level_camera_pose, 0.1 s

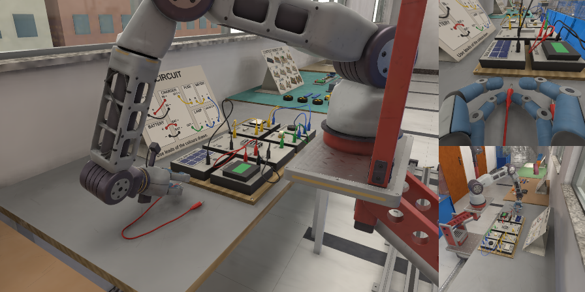R -120 403 755, 41 44 80, 89 1 -46, 22, tips 18 -20 131, 18 18 128, -18 5 143, -18 -17 147. Base. Camera 451, 0 37 93, 100 1 0
R470601439541544580589501454022t500500500i500500500m500500500r500500500 B500500500

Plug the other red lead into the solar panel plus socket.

R470597443531550581593503463022t500499500i500499500m500490496r500513495
